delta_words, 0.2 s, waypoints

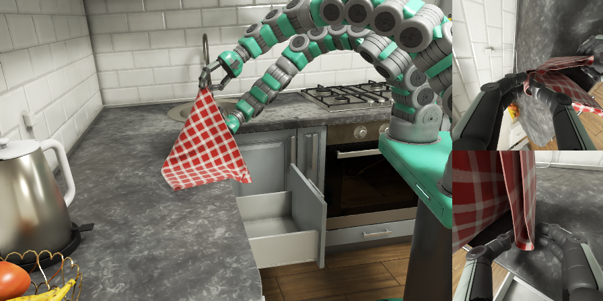R -95 437 1198, -72 47 -52, -59 0 81, 29, tips 0 -24 145, 12 22 147, -12 22 147. L -82 218 1175, -78 57 -25, 55 82 18, 0, tips 0 5 147, 12 -8 147, -12 -7 148. Camera 1324, -2 36 93, 100 6 0

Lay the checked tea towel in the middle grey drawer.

R right 0 close 8t500504500i500495500m500495500 L right 0t500486493i500512495m500512495
